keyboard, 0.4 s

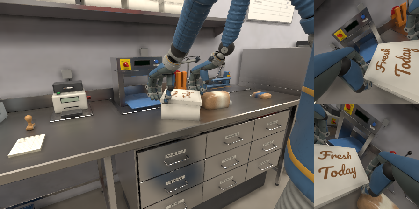R 263 243 1079, -5 100 8, -56 -9 82, 44, tips 25 40 198, 36 112 200, 7 108 199, -22 106 194. L 26 244 917, -6 100 7, 57 9 -82, 46, tips 25 -40 198, 36 -112 199, 7 -111 199, -22 -107 194. Camera 1274, -1 30 95, 100 2 0

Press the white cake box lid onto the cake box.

R> a3 f8 w2 k2 l1 x15 L> a2 f8 w3 k1 l1 x15
